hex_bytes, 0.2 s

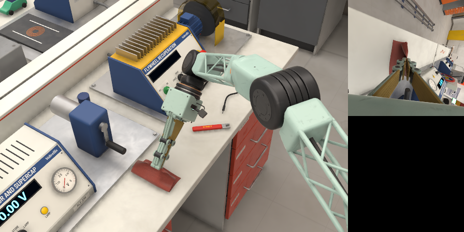R -82 1072 882, -41 66 -63, -37 -75 -55, 2. Camera 1130, -2 70 71, 100 3 0

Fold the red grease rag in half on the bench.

8077618107067E57FCFFF
